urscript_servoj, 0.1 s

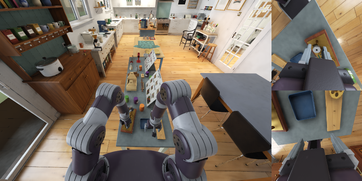R joints -12 21 32 120 0 6 12, 325 -131 134, 0 0 -100, 0 -100 0, 94. L joints -18 32 32 103 1 13 150, 379 82 103, 0 0 -100, 74 67 -1, 38. Torso joints 805. Base. Camera 25 0 865, 72 0 -70, 0 -100 0
servoj([-0.2170, 0.3735, 0.5589, 2.1010, 0.0018, 0.1089, 0.2151]) # right
rq_move(0) # right
servoj([-0.3212, 0.5518, 0.5601, 1.8037, 0.0203, 0.2278, 2.6125]) # left
rq_move(151) # left
set_torso([0.805])
set_base([0.000, 0.000, 0.0000])

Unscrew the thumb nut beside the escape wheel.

servoj([-0.3223, 0.5503, 0.5623, 1.8004, 0.0168, 0.2325, 2.4032]) # left
set_base([0.000, 0.000, 0.0002])
